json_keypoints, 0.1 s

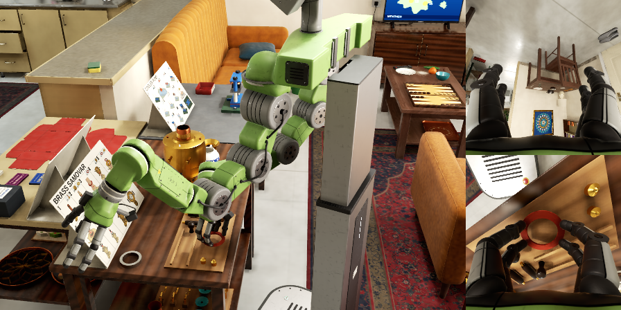R 285 233 48, 0 0 -100, 13 99 0, 53, tips 19 -35 146, 18 34 147, -18 35 147, -18 -37 147. L 312 773 395, 42 48 -77, -75 66 0, 126, tips 18 74 146, 18 -74 147, -18 -74 147, -18 74 147. Base. Camera -454 1331 1111, 45 -75 -49, -86 -50 -2
{"right": {"points": [285.0, 232.7, 167.8, 280.3, 196.5, 47.8, 289.8, 268.8, 47.8], "thumb": [18.9, -34.7, 146.3], "index": [18.4, 34.2, 146.5], "middle": [-18.4, 35.1, 146.5], "ring": [-18.4, -37.3, 146.7]}, "left": {"points": [260.9, 715.0, 487.1, 257.0, 821.0, 394.9, 366.5, 724.2, 394.9], "thumb": [18.1, 73.8, 146.5], "index": [18.4, -73.9, 146.7], "middle": [-18.4, -74.2, 146.7], "ring": [-18.4, 74.3, 146.6]}, "base": [0.0, 0.0, 0.000]}

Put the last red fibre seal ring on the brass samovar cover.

{"right": {"points": [286.5, 231.5, 172.1, 282.8, 202.6, 52.1, 290.4, 260.2, 52.0], "thumb": [18.9, -22.7, 144.3], "index": [18.4, 13.6, 141.5], "middle": [-18.4, 15.1, 142.0], "ring": [-18.4, -16.3, 142.7]}, "left": {"thumb": [17.9, 74.2, 146.7], "index": [18.4, -73.3, 146.7], "middle": [-18.4, -74.0, 146.4], "ring": [-18.4, 73.9, 146.3]}, "base": [0.0, 0.1, 0.000]}
